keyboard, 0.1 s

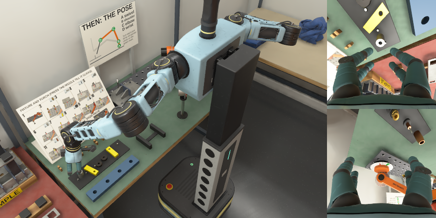R 310 945 1477, -50 87 6, -12 0 -99, 112, tips 19 -66 131, 19 66 131, -19 66 131, -19 -66 131. L -393 1041 692, -19 98 -7, 30 -1 -95, 35, tips 19 26 131, 19 -26 131, -19 -26 131, -19 26 131. Base. Camera 1987, 0 70 71, 100 1 0

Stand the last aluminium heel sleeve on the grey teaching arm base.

L> w2
